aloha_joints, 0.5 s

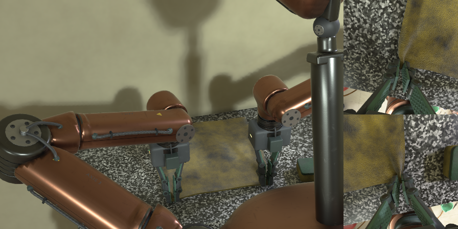R joints 134 57 -95 129 112 -70 94, 533 -44 23, 0 0 -100, 0 -100 0, 7. L joints 133 83 -101 138 109 -74 76, 534 213 23, 1 0 -100, 0 -100 0, 8. Torso joints 117. Camera -415 348 929, 82 -13 -56, -19 -98 -5
[2.324, 1.449, -1.768, 2.406, 1.905, -1.299, 1.327, 0.06, 2.345, 0.986, -1.666, 2.253, 1.949, -1.223, 1.636, 0.05, 0.117]

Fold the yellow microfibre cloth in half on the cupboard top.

[2.331, 1.443, -1.760, 2.395, 1.927, -1.309, 1.322, 0.03, 2.350, 0.985, -1.657, 2.242, 1.968, -1.233, 1.627, 0.03, 0.117]
